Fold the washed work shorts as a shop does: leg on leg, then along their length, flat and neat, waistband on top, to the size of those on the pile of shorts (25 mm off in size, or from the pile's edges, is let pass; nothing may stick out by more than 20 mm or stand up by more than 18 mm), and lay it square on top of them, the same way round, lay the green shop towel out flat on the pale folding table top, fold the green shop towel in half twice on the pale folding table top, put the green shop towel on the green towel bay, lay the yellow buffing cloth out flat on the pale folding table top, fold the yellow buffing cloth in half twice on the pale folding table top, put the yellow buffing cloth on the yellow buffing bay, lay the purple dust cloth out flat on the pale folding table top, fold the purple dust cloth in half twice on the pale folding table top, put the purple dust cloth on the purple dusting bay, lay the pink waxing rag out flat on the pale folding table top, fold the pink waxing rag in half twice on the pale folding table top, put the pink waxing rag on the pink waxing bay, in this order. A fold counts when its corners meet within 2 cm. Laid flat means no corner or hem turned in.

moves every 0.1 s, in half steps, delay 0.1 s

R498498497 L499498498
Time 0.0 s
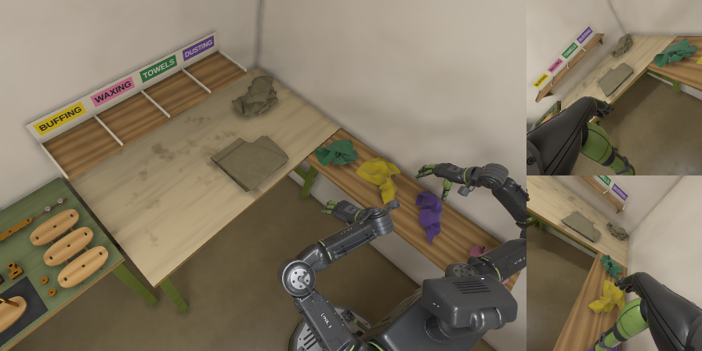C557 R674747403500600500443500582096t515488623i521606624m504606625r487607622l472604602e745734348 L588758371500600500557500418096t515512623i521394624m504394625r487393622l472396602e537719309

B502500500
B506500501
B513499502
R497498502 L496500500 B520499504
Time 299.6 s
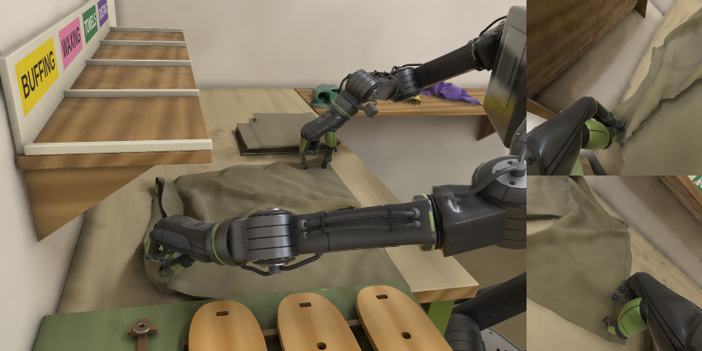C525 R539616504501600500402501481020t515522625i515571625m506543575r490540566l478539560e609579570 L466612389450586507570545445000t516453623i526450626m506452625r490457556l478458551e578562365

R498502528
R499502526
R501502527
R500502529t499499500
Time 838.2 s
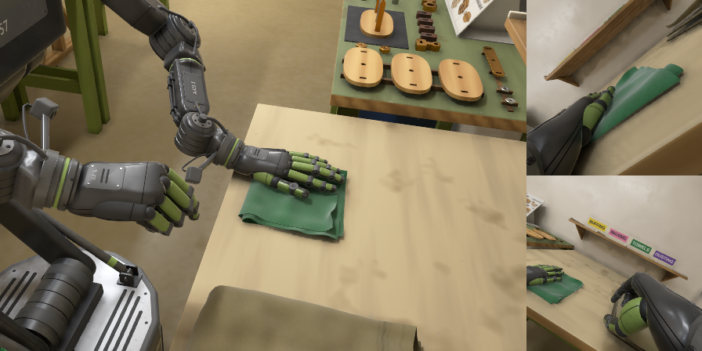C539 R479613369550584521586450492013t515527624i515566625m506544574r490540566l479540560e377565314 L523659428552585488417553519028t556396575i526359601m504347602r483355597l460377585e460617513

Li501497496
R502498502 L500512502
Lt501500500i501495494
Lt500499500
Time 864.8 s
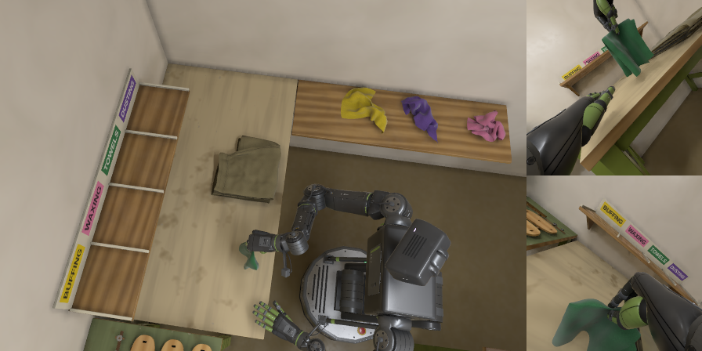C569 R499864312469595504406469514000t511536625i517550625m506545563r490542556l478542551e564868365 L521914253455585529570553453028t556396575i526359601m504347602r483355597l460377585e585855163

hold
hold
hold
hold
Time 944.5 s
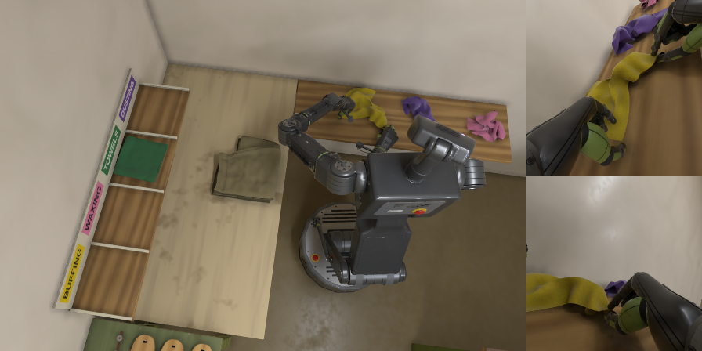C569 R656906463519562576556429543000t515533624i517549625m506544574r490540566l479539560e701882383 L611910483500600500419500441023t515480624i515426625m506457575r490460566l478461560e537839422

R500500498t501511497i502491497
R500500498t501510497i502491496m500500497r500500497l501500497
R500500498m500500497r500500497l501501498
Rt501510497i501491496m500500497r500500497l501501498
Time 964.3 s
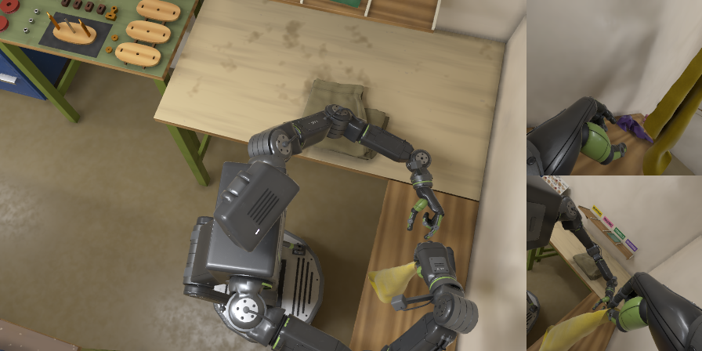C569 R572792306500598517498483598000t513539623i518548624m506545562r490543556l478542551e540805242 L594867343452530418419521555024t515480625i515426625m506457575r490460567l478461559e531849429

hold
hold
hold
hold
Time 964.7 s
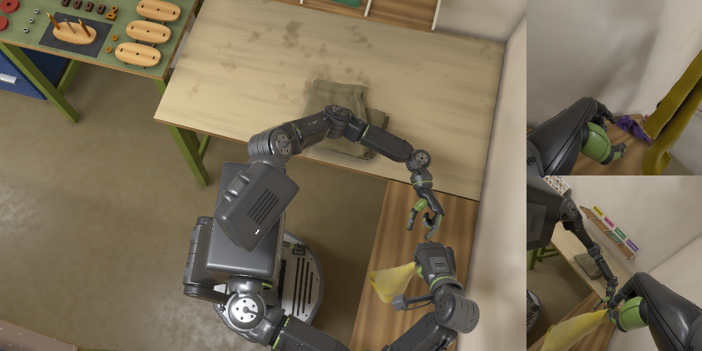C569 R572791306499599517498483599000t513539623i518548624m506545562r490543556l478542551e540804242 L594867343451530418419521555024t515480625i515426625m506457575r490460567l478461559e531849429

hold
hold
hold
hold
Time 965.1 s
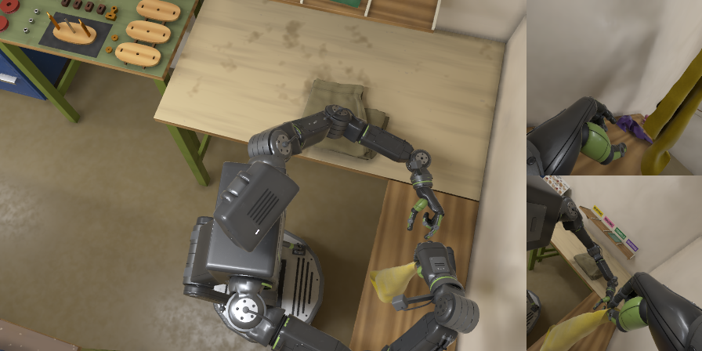C569 R572791306499599517498483599000t513539623i518548624m506545562r490543556l478542551e540804242 L594867343451530418419521555024t515480625i515426625m506457575r490460567l478461559e531849429

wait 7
R496498498500496498500
R496496498500490498500e498490500
R496496498500486500500
R496496498500484500500e500486502
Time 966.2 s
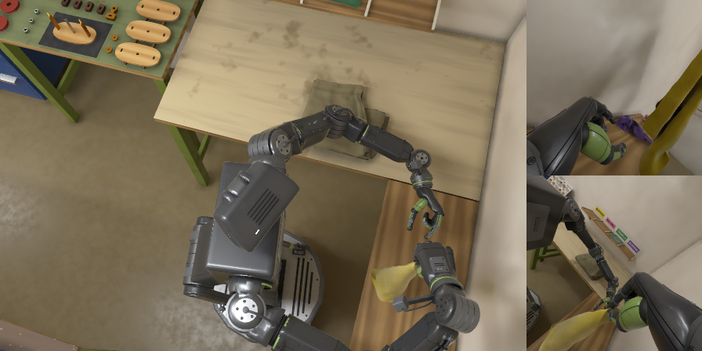C569 R572791306499599517494483598000t513539623i518548624m506545562r490543556l478542551e540803242 L594867343452530418419521555024t515480625i515426625m506457575r490460567l478461559e531849429

R496498500498480500500e500476502
R496496498498478500500e500474504
R494496498500478500500e500476504
R494498498500476498500e500478506
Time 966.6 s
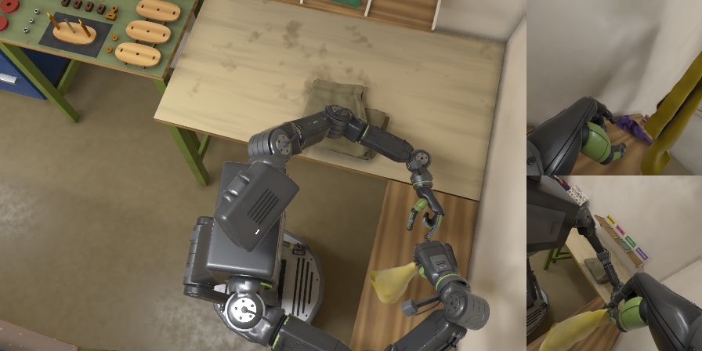C569 R572791306497599516481484597000t513539623i518548624m506545562r490543556l478542551e540799242 L594867343451530418419521555024t515480625i515426625m506457575r490460567l478461559e531849429

R496498498498478498500e500476508
R496500500498478500500e503478512
R496496500500478500500
R496496498500478500500e505482518
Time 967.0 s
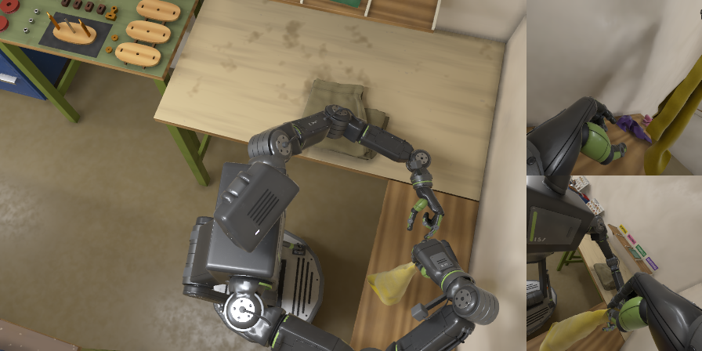C569 R571791306495599514464485592000t513539623i518548624m506545562r490543556l478542551e540794243 L594867343452530418419521555024t515480625i515426625m506457575r490460567l478461559e531849429

R496498498498478500500
R494498498498480498500e503482514
R494498500500484498500
R496496498500490500500e500486508
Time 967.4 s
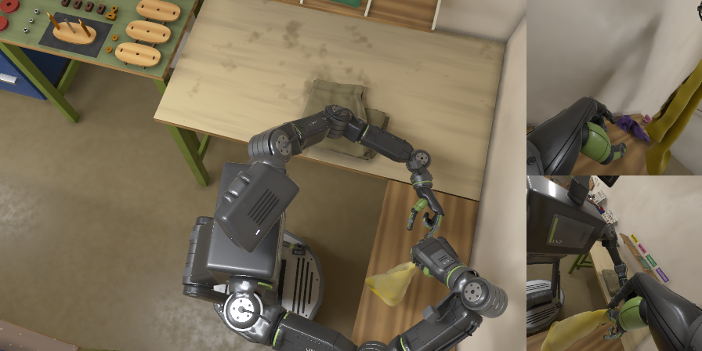C569 R571791306493599512449486585000t513539623i518548624m506545562r490543556l478542551e541790247 L594867343452530418419521555024t515480625i515426625m506457575r490460567l478461559e531849429

hold
R496496498500498500500
R496498498
hold
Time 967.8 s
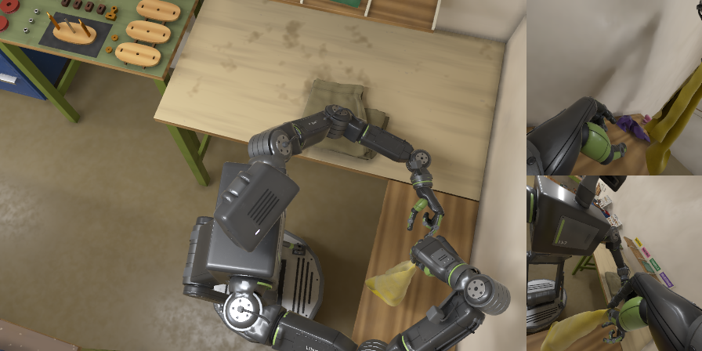C569 R571791306492599512446485583000t513539623i518548624m506545562r490543556l478542551e541788247 L594867343451530418419521555024t515480625i515426625m506457575r490460567l478461559e531849429

hold
hold
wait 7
L498496496t500497500i500501500
L498492490500502500500t500496499i500503499r500500499
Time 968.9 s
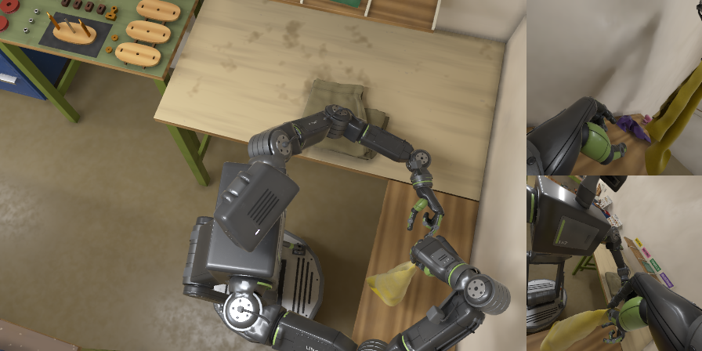C569 R571791306492599512446485583000t513539623i518548624m506545562r490543556l478542551e541789247 L594867343451530418419521555024t515480625i515426625m506457575r490460567l478461559e531849429

L499484482498504502500t500492499i501507499m500500498r500499498l501499499
L501474472498504504500t500498500i500501500m499500500r500500499l501500500
L502466462496504504500t500496500i500504500m500500499r500500499l500500499
L500466458496506504500t500501500i500499500m500500501r500500501l500500501
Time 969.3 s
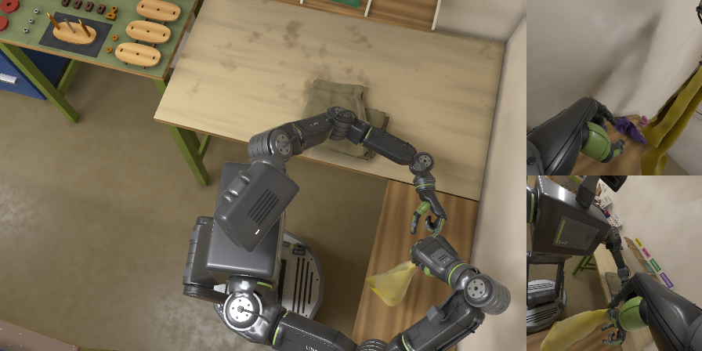C569 R571791306492599512446485583000t513539623i518548624m506545562r490543556l478542551e541789247 L594863338449528419420520557016t515474624i515430625m506457574r490460565l479461559e534849427

L500468456496506506500t500495499i500505499m500500499r500500499l500500499
L500468456496506506500t500502500i500500501m500500501r500500501l500500501
L502468460496506506500e527486471
L503472468496506504500
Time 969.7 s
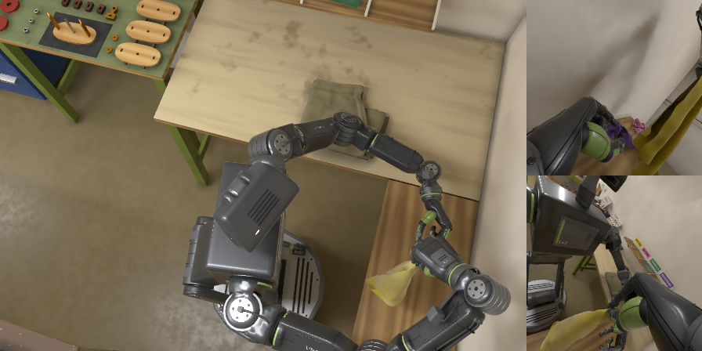C569 R571791305492599512446485583000t513539623i518548624m506545562r490543556l478542551e541788247 L595855328443522421422518561015t515474624i515431626m506457574r490460566l479461559e539847420

L501480478498504502500
L497492488
hold
R496498500
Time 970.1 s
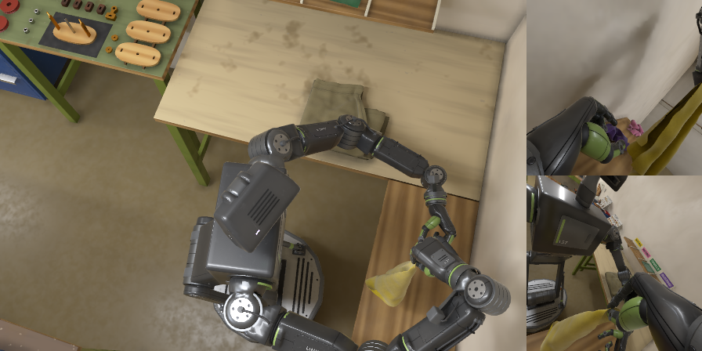C569 R571791305492599512446485583000t513539623i518548624m506545562r490543556l478542551e541788247 L595853325441521422423517562016t515475624i515431626m506457574r490460566l479461560e541846418

hold
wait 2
L492496492500498500500
L485494487500496500500
L479496481500494500500
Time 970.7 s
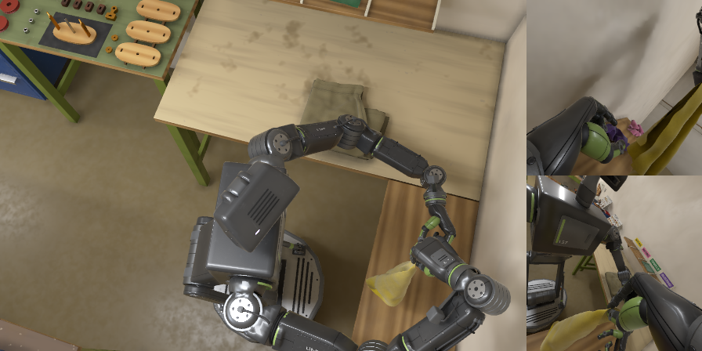C569 R571791305492599512446485583000t513539623i518548624m506545562r490543556l478542551e541788247 L595853325442521421423517561016t515475624i515431626m506457574r490460566l479461560e541846418

L477496479500494500500
L475498477500494500500
L475500475500494500500
L477500475
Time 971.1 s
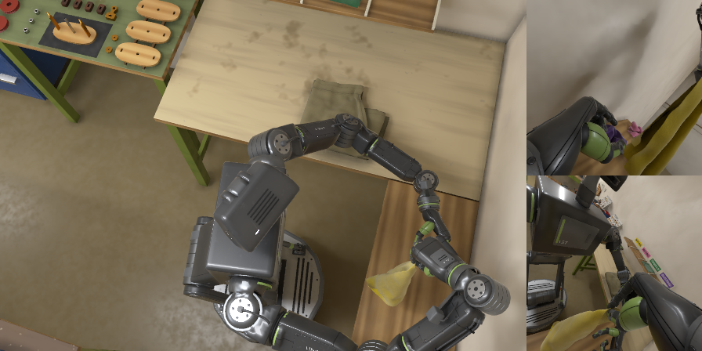C569 R571791305492599512446485583000t513539623i518548624m506545562r490543556l478542551e541788247 L591853320445521419420517558016t515475624i515431626m506457574r490460566l479461560e539848420

L481498477500498500500
L485498481
L485496483
L484496491500496500500
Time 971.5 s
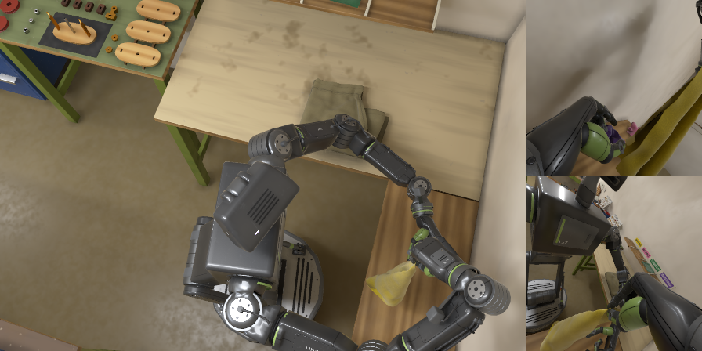C569 R571791305492599512446485583000t513539623i518548624m506545562r490543556l478542551e541788247 L587853316447521418419517556016t515475624i515431626m506457574r490460566l479461560e538849420

L480496497500494502500
L480498501500492502500
L480498501500492502500
L482500501502492502500e495494516
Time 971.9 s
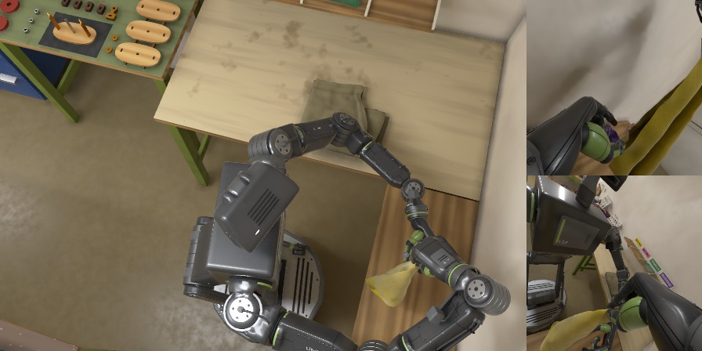C569 R571791305492599512446485583000t513539623i518548624m506545562r490543556l478542551e541788247 L584853314450520416417516553016t515475624i515431626m506457574r490460566l479461560e536850422

L486500499502494502500
L490498492500494500500
L489498484500494500500
L491498482500494502500
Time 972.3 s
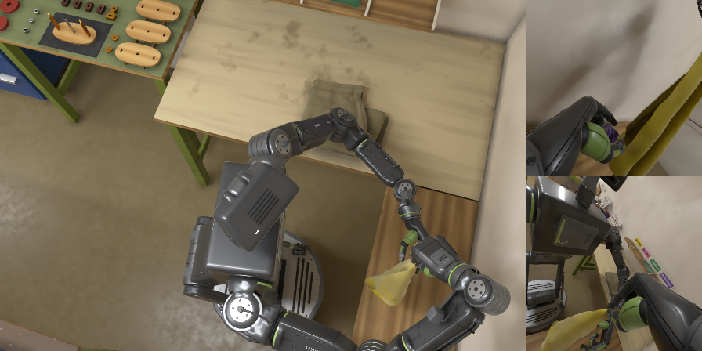C569 R571791305492599512446485583000t513539623i518548624m506545562r490543556l478542551e541788247 L581853314454520413414515549016t515475624i515431626m506457574r490460566l479461560e534849425

L491498482500494502500
L491500482
L493498486502496500500
L496498492
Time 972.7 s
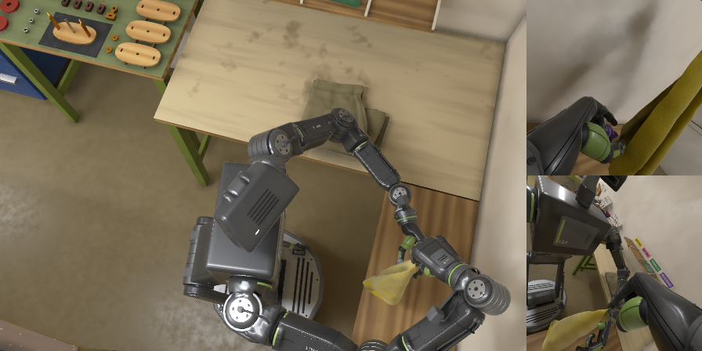C569 R571791305492599512446485583000t513539623i518548624m506545562r490543556l478542551e541788247 L580853310457520412412514546016t515475624i515431626m506457574r490460566l479461560e535849425

hold
hold
hold
hold
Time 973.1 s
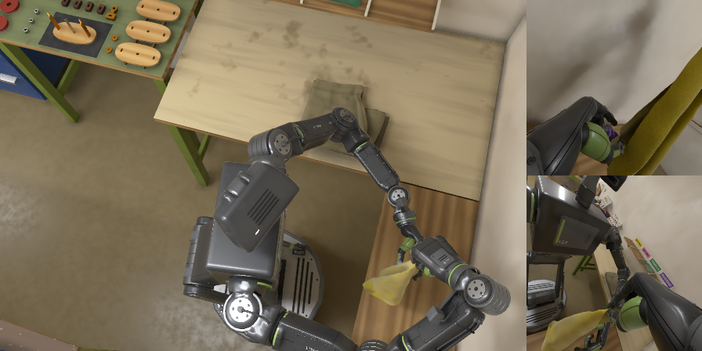C569 R571791305492599512446485583000t513539623i518548624m506545562r490543556l478542551e541788247 L580853309459521411412514545016t515475624i515431626m506457574r490460566l479461560e536848425

hold
hold
hold
hold
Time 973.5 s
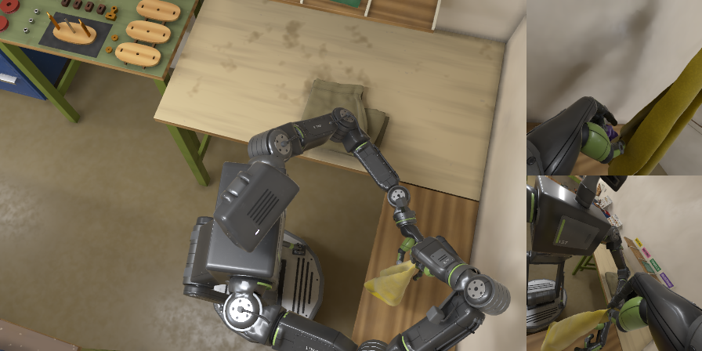C569 R571791305492599512446485583000t513539623i518548624m506545562r490543556l478542551e541788247 L580853309459521411412514545016t515475624i515431626m506457574r490460566l479461560e536848425

hold
hold
hold
hold
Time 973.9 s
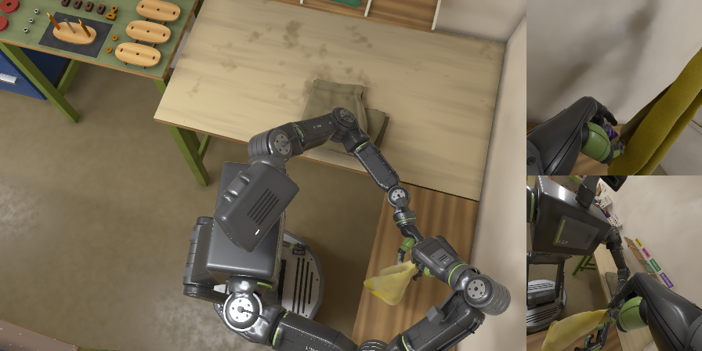C569 R571791305492599512446485583000t513539623i518548624m506545562r490543556l478542551e541788247 L580853309459521411412514545016t515475624i515431626m506457574r490460566l479461560e536848425

hold
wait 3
L496498498t500496500i500507499
L494498498
L492496498t500496500
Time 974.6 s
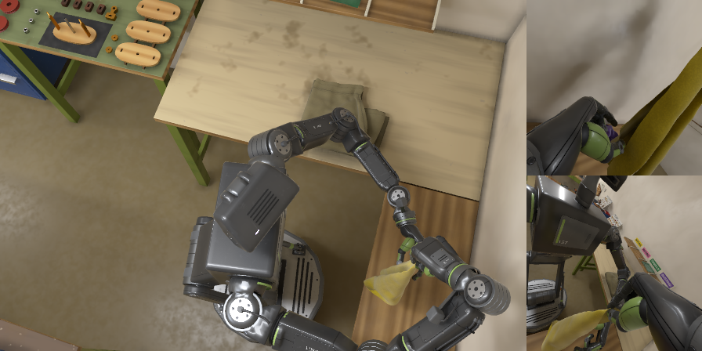C569 R571791305492599512446485583000t513539623i518548624m506545562r490543556l478542551e541788247 L579853309458521411412514545013t515473624i515434625m506457574r490460566l479461560e536848425

L492496498t500497500i500504500
L492496496t500497500i500503500
Lt500497500i500504500
L494496498t500496500i501504500
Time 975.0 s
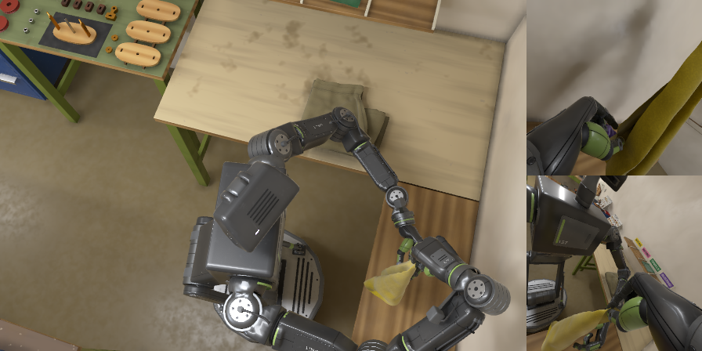C569 R571791305492599512446485583000t513539623i518548624m506545562r490543556l478542551e541788247 L578853309459521411412514545006t515469624i516440625m506457574r490460566l479461560e536847425

L494496498t500496500i501504500
L494498498t499496500i500504500
Lt500496500i500504500
Lt500496500i500504500
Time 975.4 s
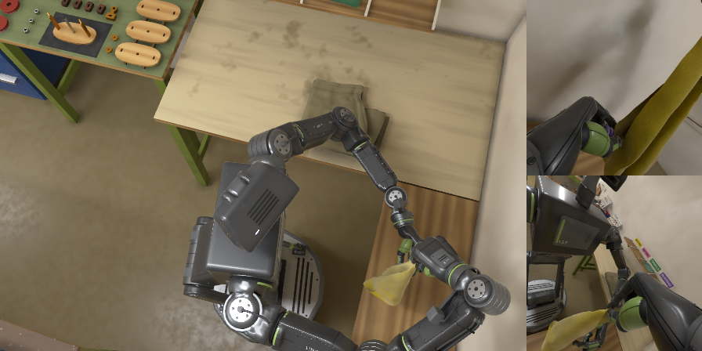C569 R571791305492599512446485583000t513539623i518548624m506545562r490543556l478542551e541788247 L578853308458521411412514545000t515465624i516444625m506457574r490460566l479461560e536847425

Lt500496500i501504500
Lt500496500i501504499
Lt500496500i501505499
Lt500495500
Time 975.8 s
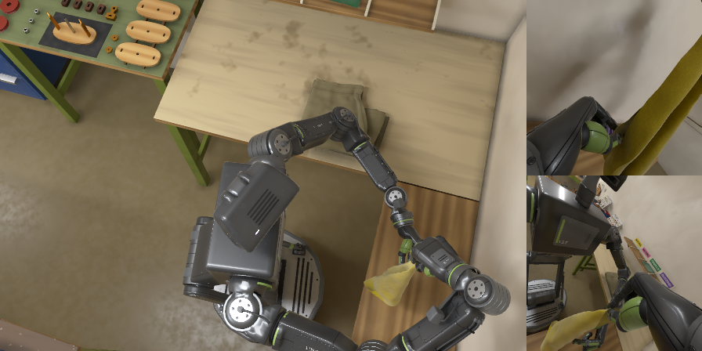C569 R571791305492599512446485583000t513539623i518548624m506545562r490543556l478542551e541788247 L578853308459521411412514545000t515462625i517447626m506457574r490460566l479461560e536847425

Lt500494500
Lt500492499i500506498
Lt500494499i500503499
Lt501492497i501509497m500500499r500500499l500500499
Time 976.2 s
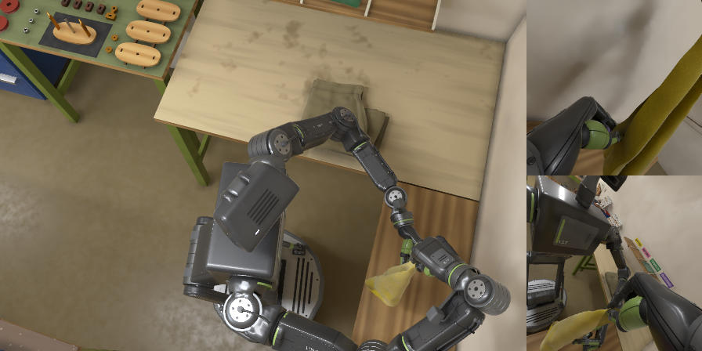C569 R571791305492599512446485583000t513539623i518548624m506545562r490543556l478542551e541788247 L578853308459521411412514545000t514459626i516446626m506457574r490460566l479461560e536847425

Lt502488495i503513495m500500497r500500497l501500497
Lt502486494i503516494
Lm500500497r500500497l501499497
Lt501486495m500500497r500500497l501500497
Lm500500497r500500497l500500498
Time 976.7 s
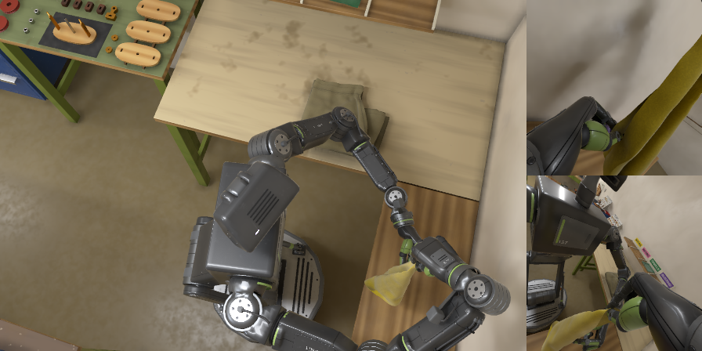C569 R571791305492599512446485583000t513539623i518548624m506545562r490543556l478542551e541788247 L578853308459521411412514545000t515459625i518449626m506457571r490460563l479460556e536847425

Lm500500497r500500497l500500498
Lm500500497r500500497l500500498
Lm500500497l500499498
Lm500500497r500499498l500499498
